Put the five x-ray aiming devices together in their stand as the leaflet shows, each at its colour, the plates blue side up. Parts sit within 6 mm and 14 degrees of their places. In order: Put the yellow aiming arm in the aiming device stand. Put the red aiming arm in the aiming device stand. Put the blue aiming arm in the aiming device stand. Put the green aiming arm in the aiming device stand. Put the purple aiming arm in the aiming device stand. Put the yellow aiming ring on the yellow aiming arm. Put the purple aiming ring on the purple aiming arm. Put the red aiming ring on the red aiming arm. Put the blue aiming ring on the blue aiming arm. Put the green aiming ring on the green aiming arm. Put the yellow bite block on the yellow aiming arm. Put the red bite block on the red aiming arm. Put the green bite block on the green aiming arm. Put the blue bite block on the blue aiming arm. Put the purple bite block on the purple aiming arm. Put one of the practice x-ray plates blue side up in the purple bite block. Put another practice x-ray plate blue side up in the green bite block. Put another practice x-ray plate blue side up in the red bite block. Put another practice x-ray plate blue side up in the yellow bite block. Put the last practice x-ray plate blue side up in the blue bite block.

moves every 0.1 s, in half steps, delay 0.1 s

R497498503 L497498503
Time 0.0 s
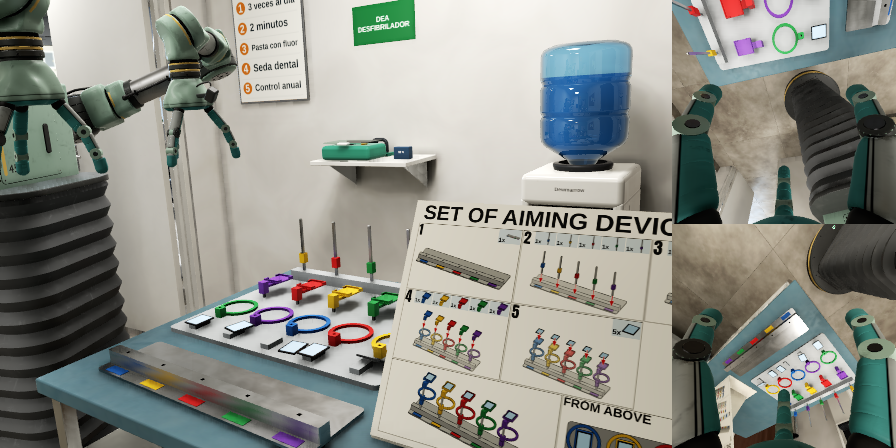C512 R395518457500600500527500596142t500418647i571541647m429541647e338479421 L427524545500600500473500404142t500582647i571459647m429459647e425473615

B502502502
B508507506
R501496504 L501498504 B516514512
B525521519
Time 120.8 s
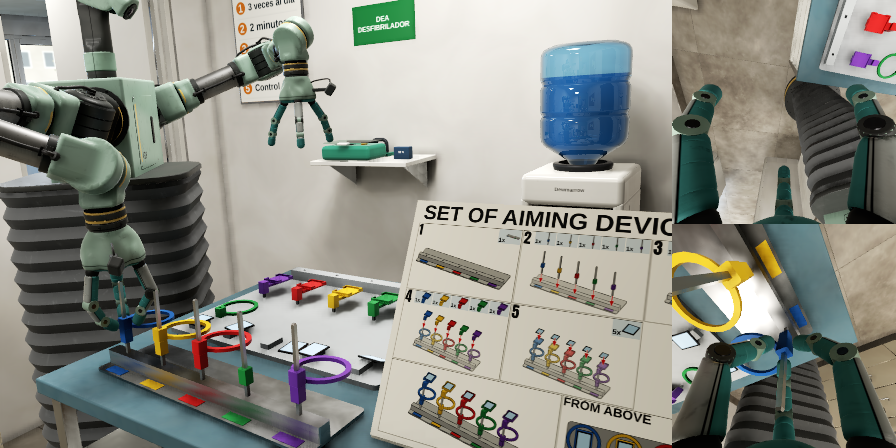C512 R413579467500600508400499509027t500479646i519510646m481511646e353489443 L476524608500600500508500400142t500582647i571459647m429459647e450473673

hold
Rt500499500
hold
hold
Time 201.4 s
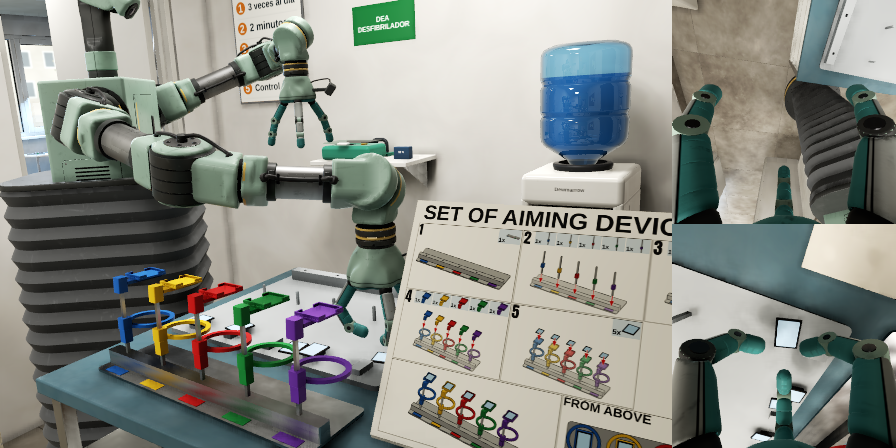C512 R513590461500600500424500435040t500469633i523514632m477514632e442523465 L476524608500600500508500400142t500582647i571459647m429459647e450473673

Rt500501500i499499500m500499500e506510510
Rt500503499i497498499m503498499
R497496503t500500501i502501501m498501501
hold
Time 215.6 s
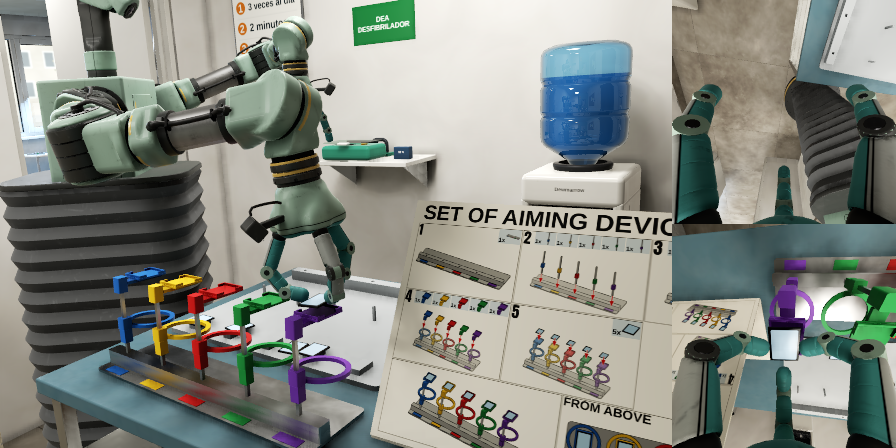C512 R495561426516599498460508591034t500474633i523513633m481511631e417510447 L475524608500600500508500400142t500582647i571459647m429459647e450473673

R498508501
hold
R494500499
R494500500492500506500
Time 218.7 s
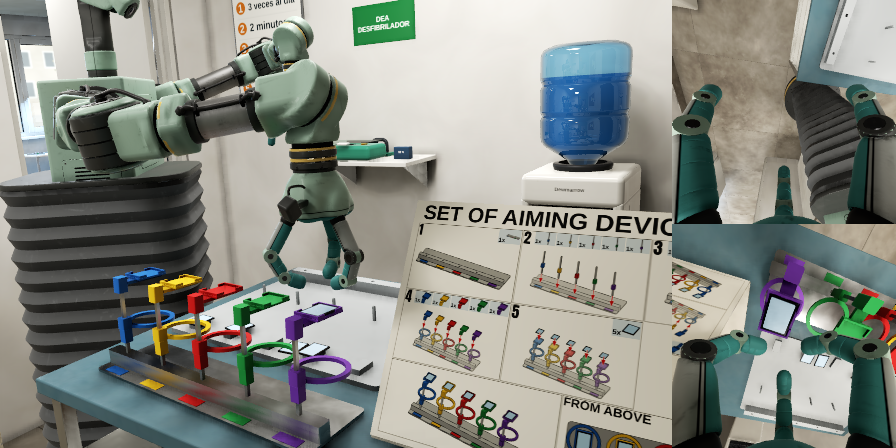C512 R494559434500600497427502568041t500471633i525514633m475514632e425507450 L476524608500600500508500400142t500582647i571459647m429459647e450473673

R487514559502418500500
R487514559502418500500
R486514556502418500500
R488514557502418500500
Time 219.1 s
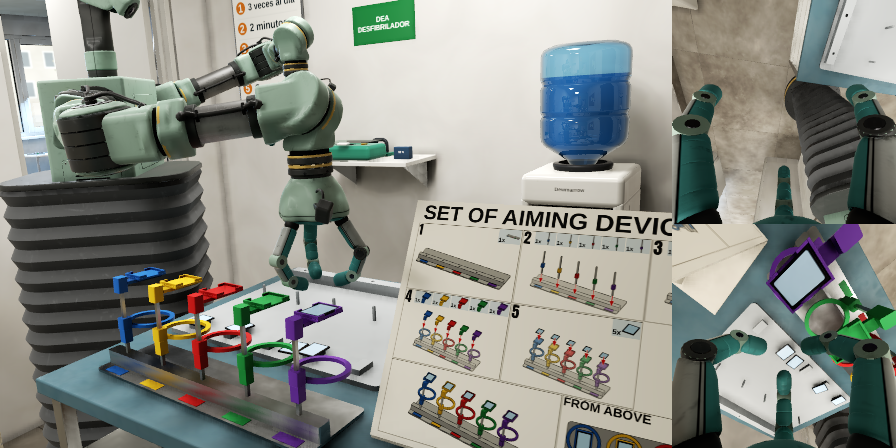C512 R492562444501600498403502525041t500471633i525514633m475514632e421508448 L476524608500600500508500400142t500582647i571459647m429459647e450473673

R488516557501418502500
R488516557501420502500
R488518555501420502500
R489518551502420500500
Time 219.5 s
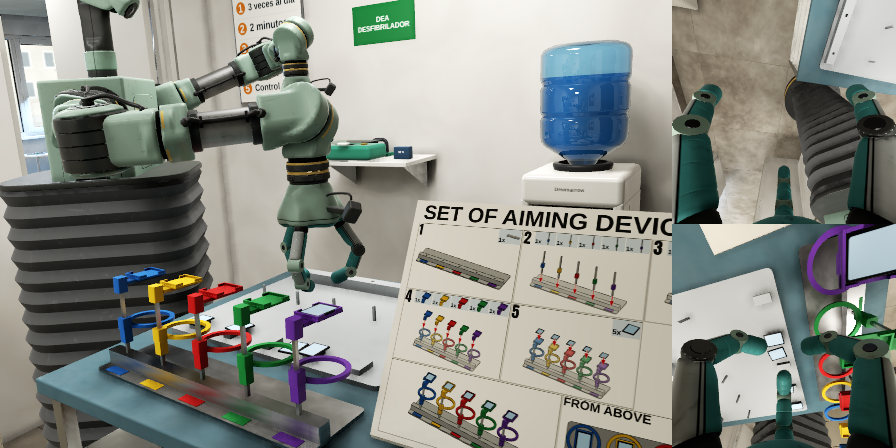C512 R490566455500600499405500470041t500471633i525514633m475514632e420509448 L476524608500600500508500400142t500582647i571459647m429459647e450473673

R488522547502418500500
R489524543502420500500
R490532539502430500500
R491542537502442500500
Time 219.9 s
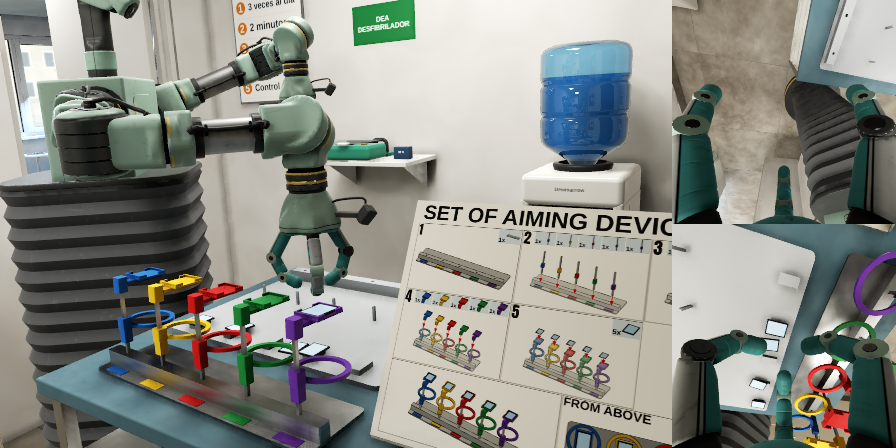C512 R489571462500600500429500429041t500471633i525514633m475514632e419510448 L476524608500600500508500400142t500582647i571459647m429459647e450473673

R492562533500464500500
R493578527
R495576519500496500500
R498560510
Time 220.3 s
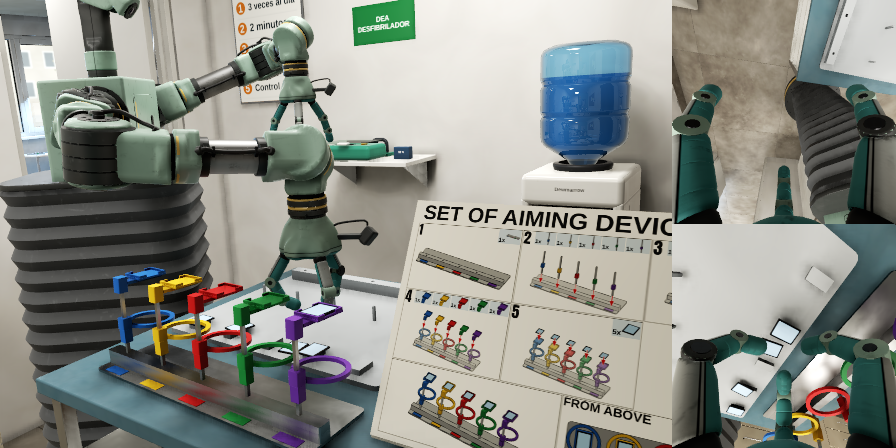C512 R488582467500600500441500419041t500471633i525514633m475514632e420513448 L476524608500600500508500400142t500582647i571459647m429459647e450473673

R497532503
hold
hold
hold
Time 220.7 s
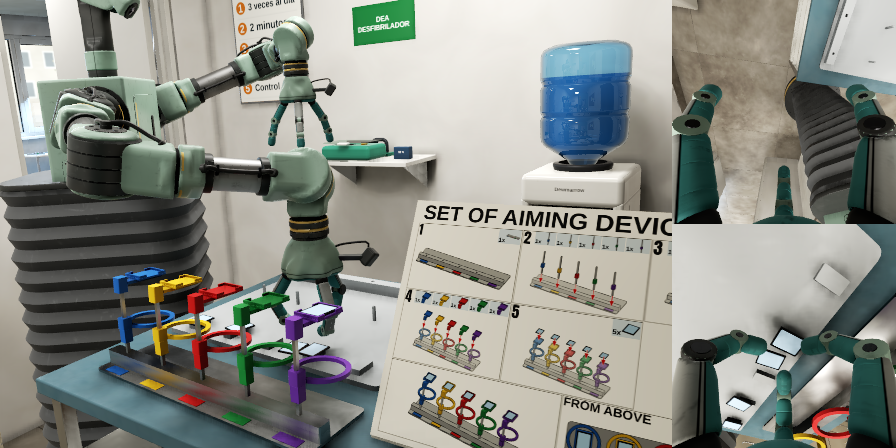C512 R488588467500600500441500419041t500471633i525514633m475514632e421516449 L476524608500600500508500400142t500582647i571459647m429459647e450473673

hold
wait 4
R497496503500526500500
R499496504500552500500
R499498504500572500500
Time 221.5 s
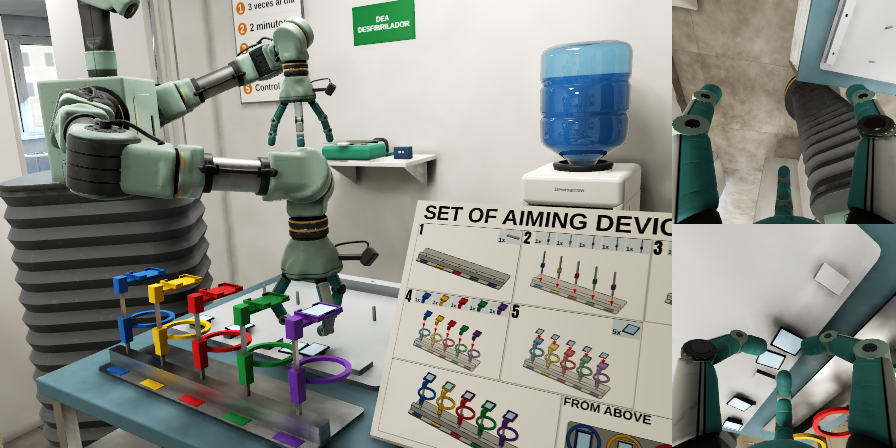C512 R488588467500600500439500421041t500471633i525514633m475514632e421516449 L476524608500600500508500400142t500582647i571459647m429459647e450473673

R500498502500576500500
R498496501500576500500
R498496501500576500500
R497496503498576500500
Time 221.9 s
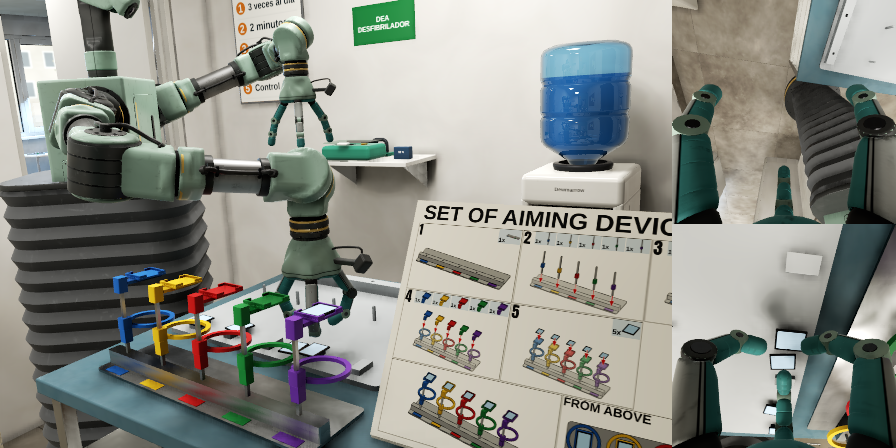C512 R488588467500600501408500460041t500471633i525514633m475514632e421517449 L476524608500600500508500400142t500582647i571459647m429459647e450473673

R499496504498578500500
R499496504500578500500
R499496504500578500500
R500496502500576500500
